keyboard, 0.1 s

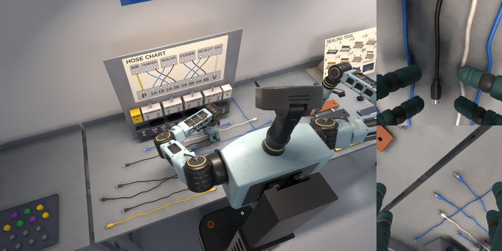R 593 891 791, -14 99 5, -37 0 -93, 112, tips 19 -66 131, 19 66 131, -19 66 131, -19 -66 131. L 84 1095 740, -2 100 -2, -37 1 93, 31, tips 19 24 109, 19 -24 110, -19 -23 109, -19 24 110. Base. Camera 1115, -3 80 60, 100 4 0

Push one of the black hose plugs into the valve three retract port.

L> f6 x5
